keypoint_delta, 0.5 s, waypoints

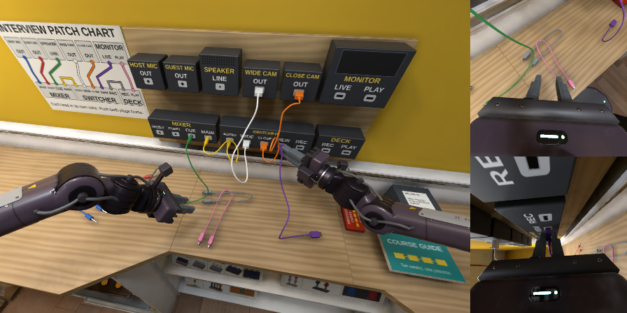R 155 422 461, -66 0 75, 0 100 0, 11. L -144 524 335, 49 78 38, 61 0 -80, 30. Base. Head -2 44. Camera 657, 0 69 72, 100 0 0

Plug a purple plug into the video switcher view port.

R499501502502511501502490501 L500501503500500499500501499 B500500500
